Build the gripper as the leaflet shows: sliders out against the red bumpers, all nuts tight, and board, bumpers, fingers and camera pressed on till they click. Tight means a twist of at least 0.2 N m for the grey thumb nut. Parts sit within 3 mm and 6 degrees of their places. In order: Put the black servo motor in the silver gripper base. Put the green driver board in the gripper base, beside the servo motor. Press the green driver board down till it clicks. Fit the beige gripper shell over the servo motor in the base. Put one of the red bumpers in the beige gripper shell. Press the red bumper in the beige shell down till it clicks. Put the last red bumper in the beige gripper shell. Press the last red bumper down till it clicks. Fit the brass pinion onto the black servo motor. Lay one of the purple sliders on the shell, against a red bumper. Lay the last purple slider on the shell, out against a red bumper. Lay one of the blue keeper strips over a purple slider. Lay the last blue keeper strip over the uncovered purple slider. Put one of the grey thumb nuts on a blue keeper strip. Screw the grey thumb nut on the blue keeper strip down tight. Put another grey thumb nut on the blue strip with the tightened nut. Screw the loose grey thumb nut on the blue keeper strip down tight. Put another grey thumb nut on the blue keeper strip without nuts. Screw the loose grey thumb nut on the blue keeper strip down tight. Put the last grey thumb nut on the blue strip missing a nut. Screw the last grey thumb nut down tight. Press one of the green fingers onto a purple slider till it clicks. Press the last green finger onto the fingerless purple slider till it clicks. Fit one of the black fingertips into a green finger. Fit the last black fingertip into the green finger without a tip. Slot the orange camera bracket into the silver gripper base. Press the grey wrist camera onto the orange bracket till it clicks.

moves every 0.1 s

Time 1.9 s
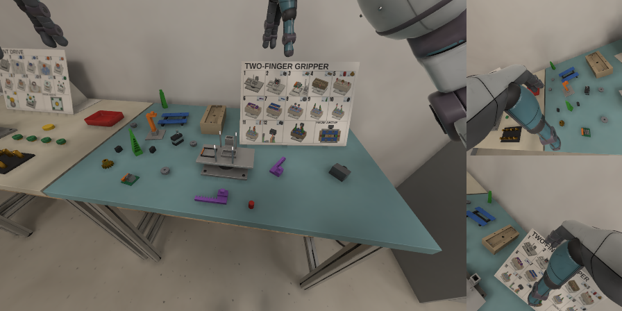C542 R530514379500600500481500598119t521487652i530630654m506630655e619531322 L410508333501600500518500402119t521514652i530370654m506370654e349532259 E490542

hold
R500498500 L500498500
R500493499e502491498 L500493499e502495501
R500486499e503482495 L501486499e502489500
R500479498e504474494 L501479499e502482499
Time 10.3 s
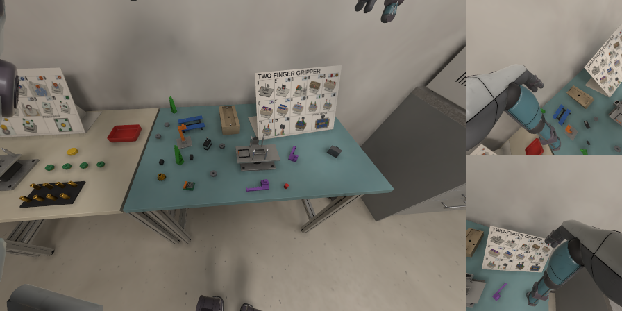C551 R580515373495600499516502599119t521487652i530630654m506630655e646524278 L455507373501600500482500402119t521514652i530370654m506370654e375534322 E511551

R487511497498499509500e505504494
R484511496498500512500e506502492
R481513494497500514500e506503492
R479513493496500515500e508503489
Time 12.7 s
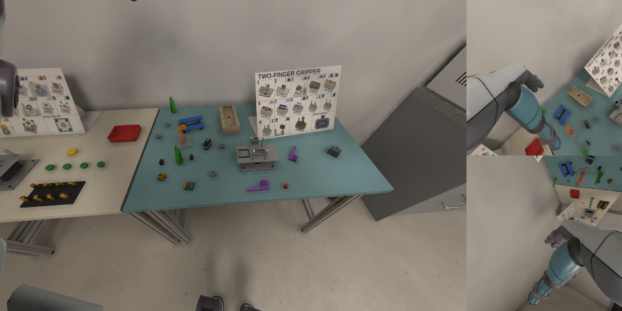C551 R556481369451429551426565519119t521486652i530630654m506630654e664532246 L455507373501600500482500402119t521514652i530370654m506370654e375534322 E511551

R546497526464513542500
R548508525464512542500
R546519522464512541500
R545530518464512541500
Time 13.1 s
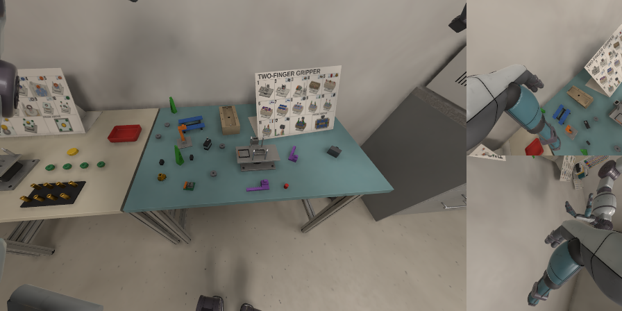C551 R577487381499451587403522511119t521486652i530630654m506630654e666533240 L455507373501600500482500402119t521514652i530370654m506370654e375534322 E511551

R542537513464513539500
R537545507465513538500
R532549500466513536500
R527554494467513535500
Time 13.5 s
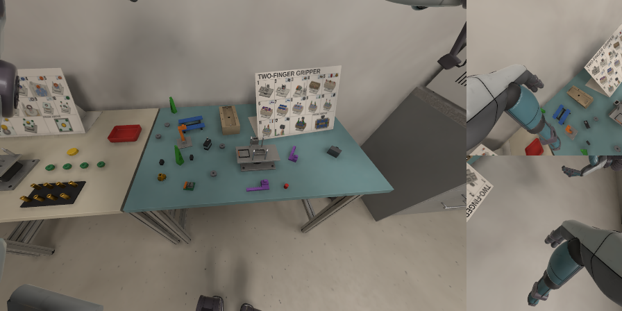C551 R593508383527505596406480528119t521486652i530630654m506630654e667533235 L455507373501600500482500402119t521514652i530370654m506370654e375534322 E511551

R522554489468513533500
R517554484468513531500
R512552479469513528500
R507550474471513526500
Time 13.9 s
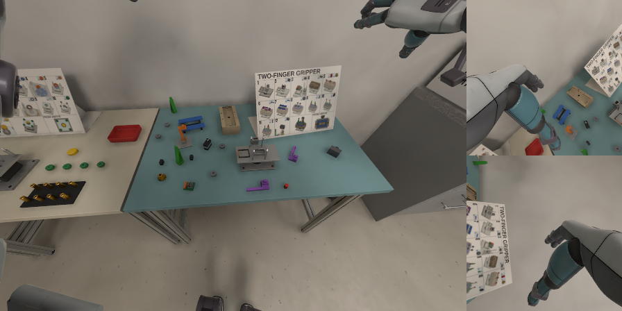C551 R599532376530557577427462557119t521486652i530630654m506630654e668534230 L455507373501600500482500402119t521514652i530370654m506370654e375534322 E511551

R504547471472513524500
R502542469473513521500
R500537468475512519500
R498533467476511517500
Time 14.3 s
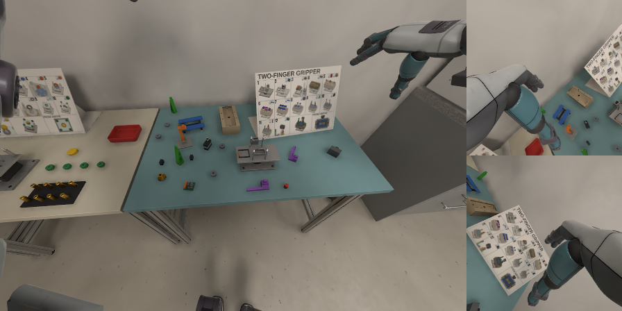C551 R599550361520587546449469580119t521486652i530630654m506630654e669535227 L455507373501600500482500402119t521514652i530370654m506370654e375534322 E511551

R497529468478511515500
R496525469480510512500
R496521472482508510500
R496517474484507509500
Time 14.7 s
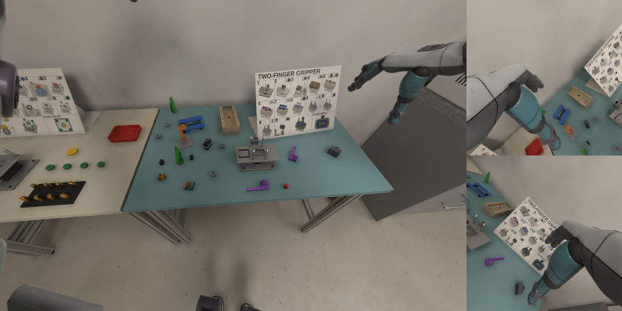C551 R598560348508598519464485592119t521486652i530630654m506630654e669535224 L455507373501600500482500402119t521514652i530370654m506370654e375534322 E511551

R496514477486506508500
R497511480488505506500
R497508485490504504500
R498505489493503503500
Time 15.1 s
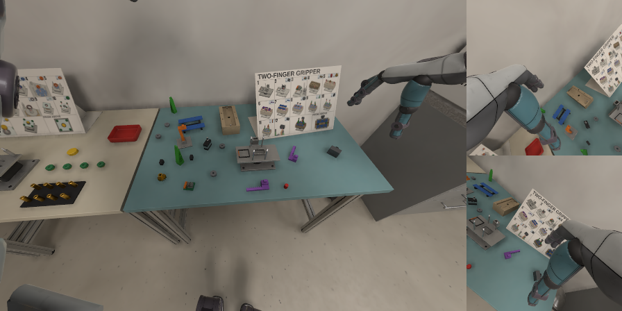C551 R596565340501600503471497596119t521486652i530630654m506630654e669535222 L455507373501600500482500402119t521514652i530370654m506370654e375534322 E511551

R498503493495502502500
R500502496
hold
R500500500
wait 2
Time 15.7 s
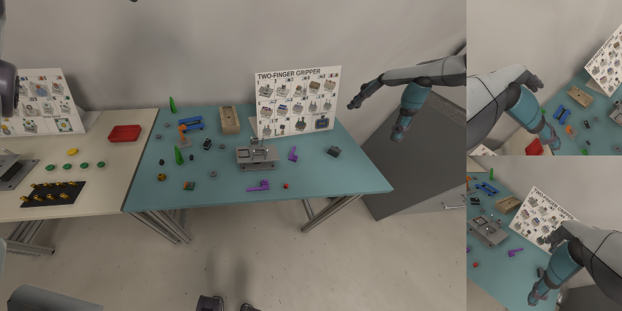C551 R596565338500600500473500596119t521486652i530630654m506630654e669535222 L455507373501600500482500402119t521514652i530370654m506370654e375534322 E511551

hold
Ri499500500m500492500
Ri496500500m500460493
Ri493500499m501433467
Ri493500499m502437445
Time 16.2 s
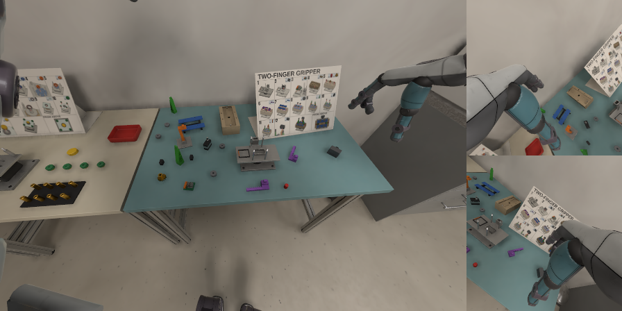C551 R596565338500600500473500596096t521486652i525629653m506575636e669535222 L455507373501600500482500402119t521514652i530370654m506370654e375534322 E511551

Rm503465452
hold
Rm501497491
Rm500499494
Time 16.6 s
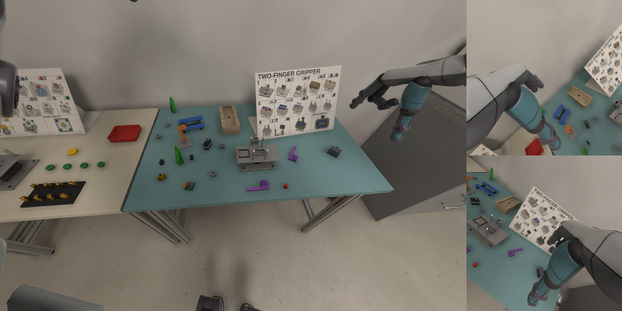C551 R596565338500600500473500596086t522486652i522629653m508554597e669535222 L455507373501600500482500402119t521514652i530370654m506370654e375534322 E511551

hold
hold
R487505504500502500500t500501500i500492502 L500514501500503500500t500499500i500501500m500501500e488501491
R472510509500504500500t500504501i500489502e497498523 L500530503500507500500t500496501i500504501m500505500e473501479
